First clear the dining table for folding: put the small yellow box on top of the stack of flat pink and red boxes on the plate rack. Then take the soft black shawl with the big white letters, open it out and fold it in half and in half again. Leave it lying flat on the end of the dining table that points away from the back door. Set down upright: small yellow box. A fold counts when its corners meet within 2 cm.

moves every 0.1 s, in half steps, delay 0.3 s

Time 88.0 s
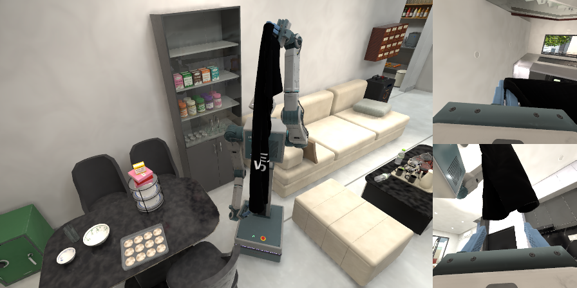C534 R544826513558424471454500411080e531821604 L557533511430453446463588471003e594643509

hold
hold
hold
hold
hold
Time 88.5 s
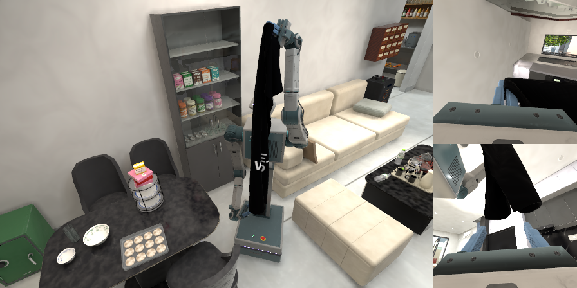C534 R544826513558424471454500411080e531821604 L557533511430453446463588471003e594643509

hold
hold
hold
hold
hold
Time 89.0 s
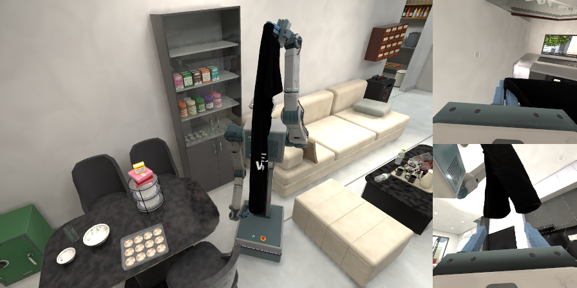C534 R544826513558424471454500411080e531821604 L557533511430453446463588471003e594643509

hold
hold
hold
hold
hold
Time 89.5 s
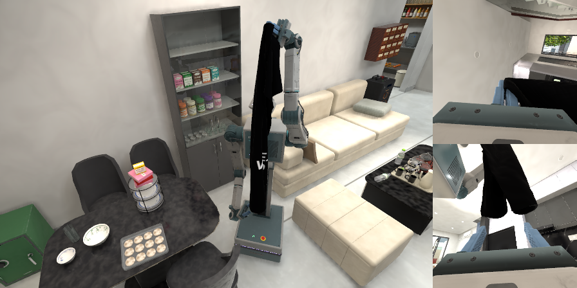C534 R544826513558424471454500411080e531821604 L557533511430453446463588471003e594643509

hold
hold
hold
hold
hold
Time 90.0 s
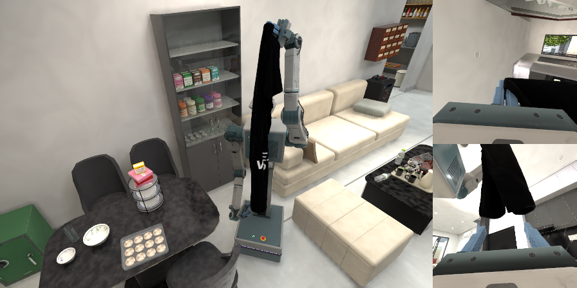C534 R544826513558424471454500411080e531821604 L557533511430453446463588471003e594643509

hold
hold
hold
hold
hold
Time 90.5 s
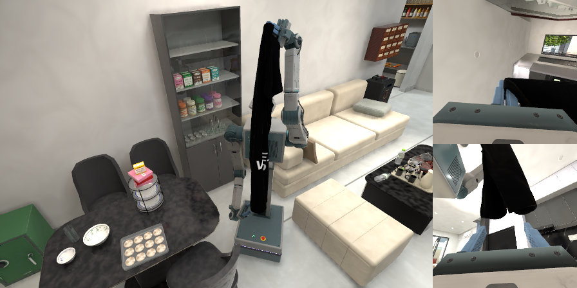C534 R544826513558424471454500411080e531821604 L557533511430453446463588471003e594643509

hold
hold
hold
hold
hold
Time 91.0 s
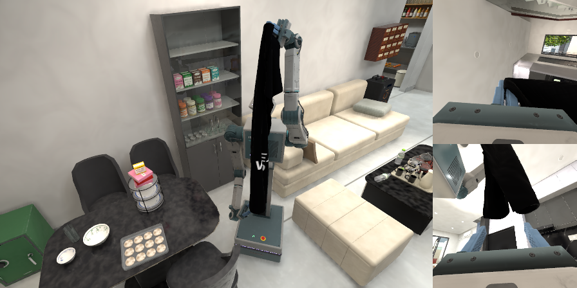C534 R544826513558424471454500411080e531821604 L557533511430453446463588471003e594643509

hold
hold
hold
hold
hold
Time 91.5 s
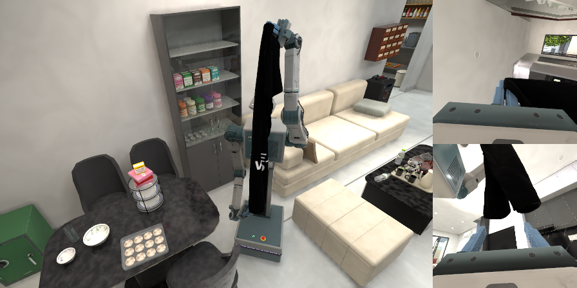C534 R544826513558424471454500411080e531821604 L557533511430453446463588471003e594643509

hold
hold
hold
hold
hold
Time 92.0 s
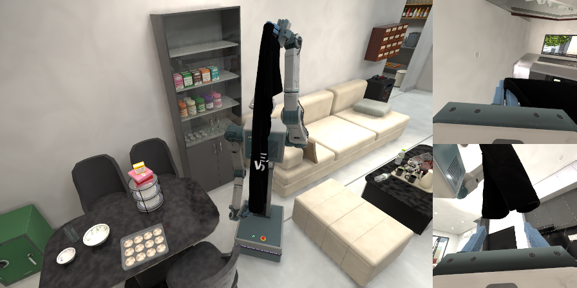C534 R544826513558424471454500411080e531821604 L557533511430453446463588471003e594643509

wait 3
R493494497497502497495 L493496506
R485490495494504493489 L483496506
R478486493492506492500 L475496506
R476484493492506492484 L473496506
R476484491494508491500 L473496506
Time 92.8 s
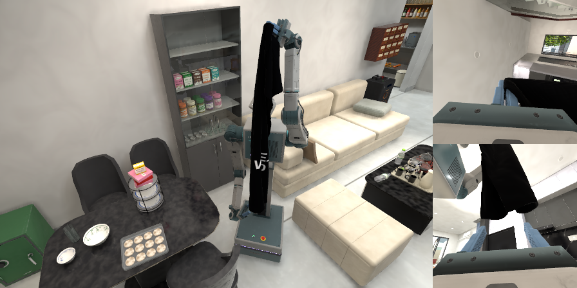C534 R543825513557423471454500411080e531821604 L556533512430453446463588471003e594643509

R476484491494508491494 L475496508
R476484493494508491500 L475496508
R478484493492506492495 L475496508
R478484493492506492500 L475496506
R476486491492506492494 L475496506
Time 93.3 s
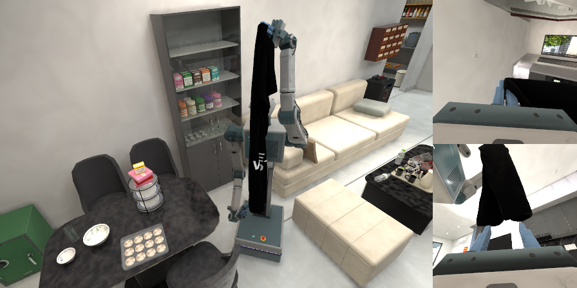C534 R538823510550418472449498414058e529821602 L550533512430453446463588471003e591643511

R476486493494508491500 L474496504
R476486493494508491494 L475496506
R478484493494508491500 L475498506
R478484493492506492495 L477498507
R478484493492506492500 L477496507
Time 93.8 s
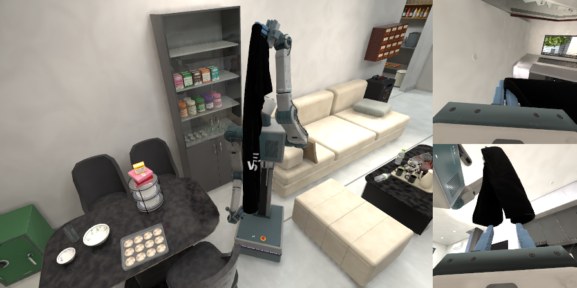C534 R532820508543413474445497417041e528821598 L544533512430453446463588471003e587643513

R476484493494506491495 L477496505
R476486493494508491500 L475496506
R478486493494508491500 L477496507
L485496507
hold
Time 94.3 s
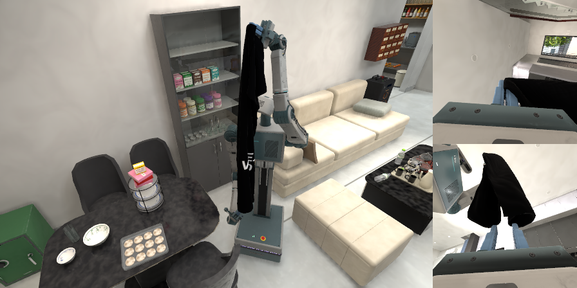C534 R527817506536410477440497420031e526821596 L538533513430453446463588471003e584644516

R500496502
hold
hold
hold
hold
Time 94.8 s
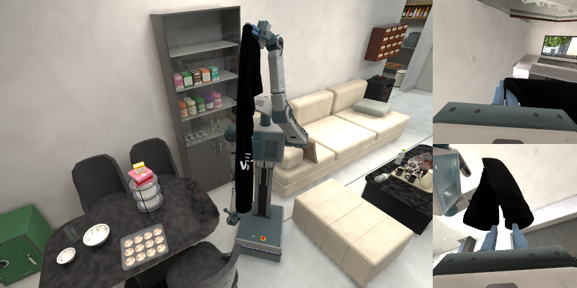C534 R524816505532408478438497422031e526821594 L534533513430453446463588471003e583644517

L505496505
hold
hold
hold
L505496505
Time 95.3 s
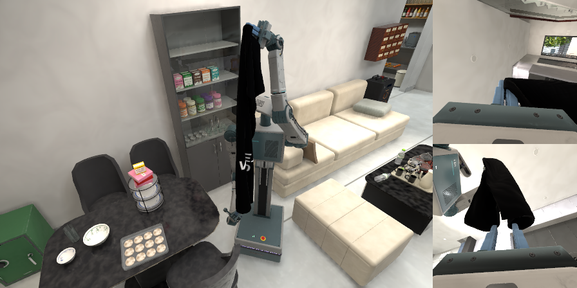C534 R524816506532408478438497422031e526821594 L535533513430453446463588471003e583644517

hold
hold
hold
hold
hold
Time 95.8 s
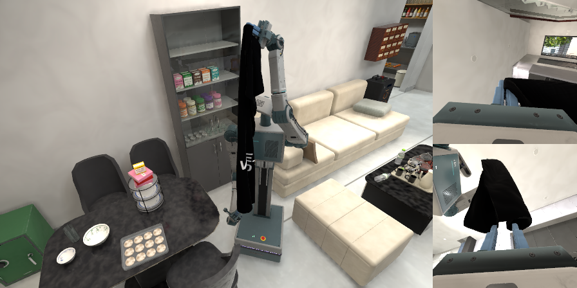C534 R524816506532408478438497422031e526821594 L535533513430453446463588471003e583644517

hold
hold
hold
hold
hold
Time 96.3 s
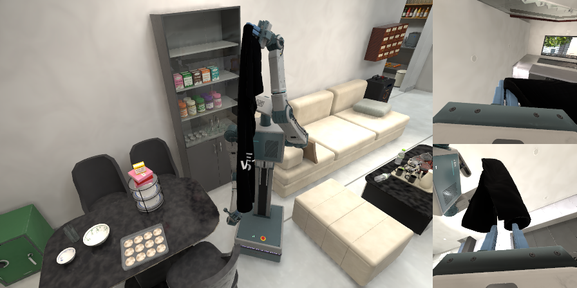C534 R524816505532408478438497422031e526821594 L535533513430453446463588471003e583644517

hold
hold
hold
hold
hold
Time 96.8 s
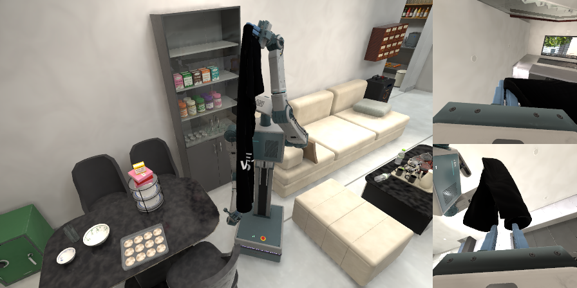C534 R524816505532408478438497422031e526821594 L535533513430453446463588471003e583644517

hold
hold
hold
hold
hold
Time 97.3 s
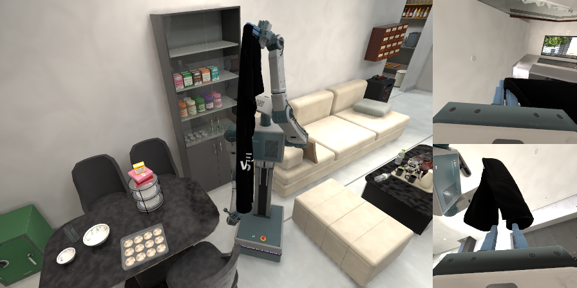C534 R524816505532408478438497422031e526821594 L535533513430453446463588471003e583644517

hold
hold
hold
hold
hold
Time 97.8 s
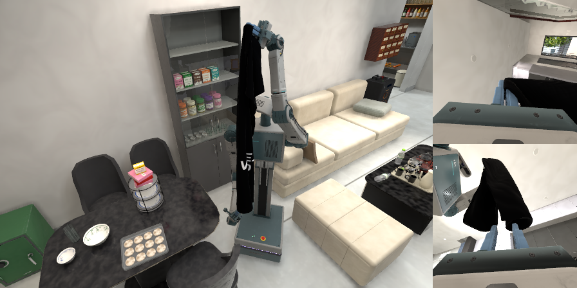C534 R524816505532408478438497422031e526821594 L535533513430453446463588471003e583644517

hold
hold
hold
hold
hold
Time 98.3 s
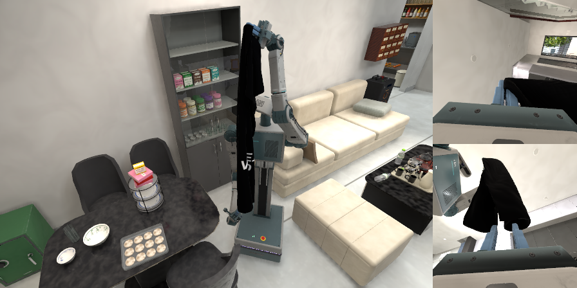C534 R524816505532408478438497422031e526821594 L535533513430453446463588471003e583644517

hold
hold
hold
hold
hold
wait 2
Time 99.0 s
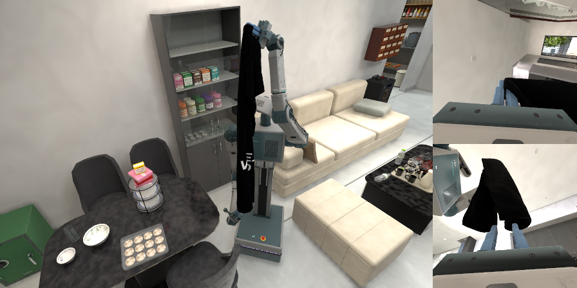C534 R524816505532408478438497422031e526821594 L535533513430453446463588471003e583644517

hold
hold
hold
hold
R499490488502486498503
